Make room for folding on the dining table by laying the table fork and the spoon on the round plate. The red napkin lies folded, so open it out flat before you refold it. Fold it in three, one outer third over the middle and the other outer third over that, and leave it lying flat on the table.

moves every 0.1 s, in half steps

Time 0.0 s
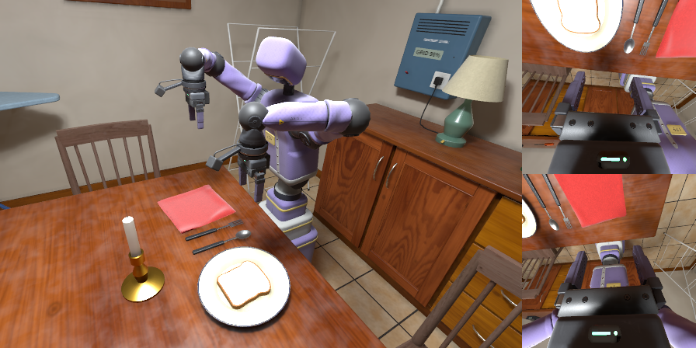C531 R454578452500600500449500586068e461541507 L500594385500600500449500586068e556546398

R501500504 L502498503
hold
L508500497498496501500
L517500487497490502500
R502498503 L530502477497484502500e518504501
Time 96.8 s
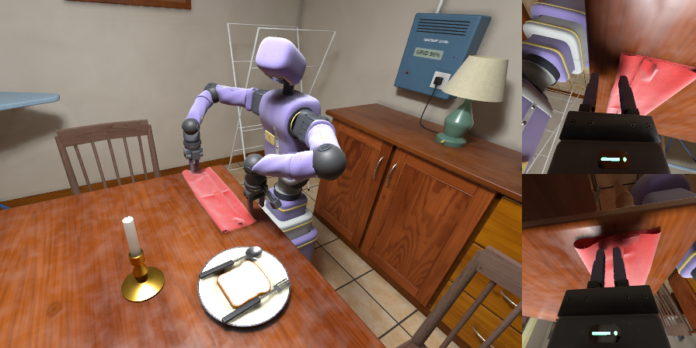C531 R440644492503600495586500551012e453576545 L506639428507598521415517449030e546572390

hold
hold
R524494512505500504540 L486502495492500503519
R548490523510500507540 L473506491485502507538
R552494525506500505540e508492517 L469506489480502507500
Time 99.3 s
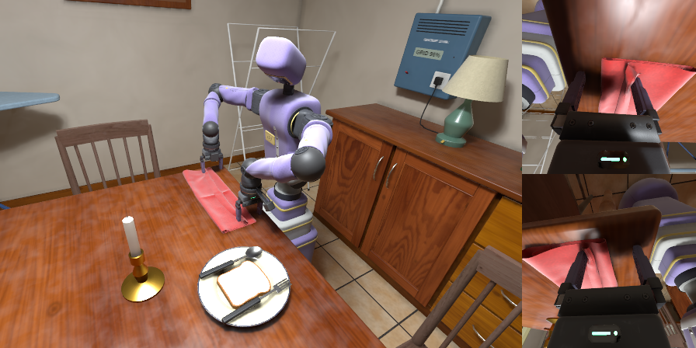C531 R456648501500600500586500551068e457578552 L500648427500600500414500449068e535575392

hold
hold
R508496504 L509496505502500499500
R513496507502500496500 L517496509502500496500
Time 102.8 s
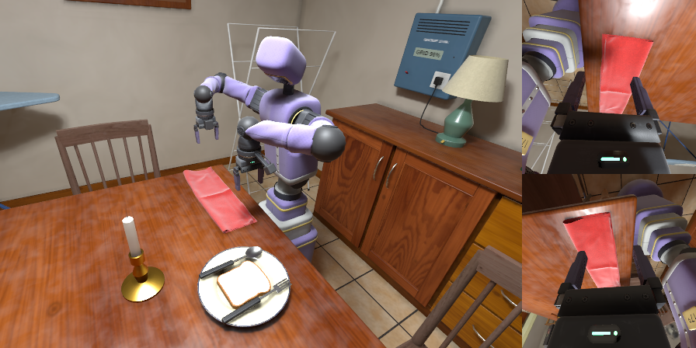C531 R453614502504600503586495551068e461567556 L499614423505600503414505449068e544561392

done
